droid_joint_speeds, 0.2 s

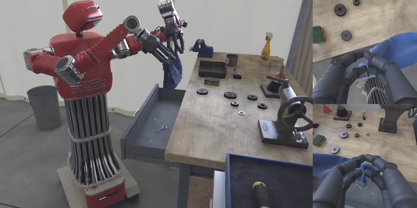R joints 99 -12 -55 75 62 -79 111, 543 275 416, 39 64 -67, 86 -52 1, 0, tips 18 -4 148, 18 6 149, -18 4 146, -18 -12 147. L joints 146 75 -96 117 -79 113 -23, 409 417 409, 30 16 -94, 45 -89 0, 0, tips 18 2 147, 18 -8 148, -18 -1 145, -18 15 146. Torso joints 330. Camera 1447 -352 744, -76 47 -45, 52 85 1

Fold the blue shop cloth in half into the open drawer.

[0.00, 0.00, 0.00, 0.00, 0.00, 0.00, 0.00, 1.00, 0.000, 0.000, 0.000, 0.000, 0.000, 0.000, 0.000, 0.000, 0.000, 0.000, 0.000, 0.000, 0.00, 0.00, 0.00, 0.00, 0.00, 0.00, 0.00, 1.00, 0.000, 0.000, 0.000, 0.000, 0.000, 0.000, 0.000, 0.000, 0.000, 0.000, 0.000, 0.000, 0.000]
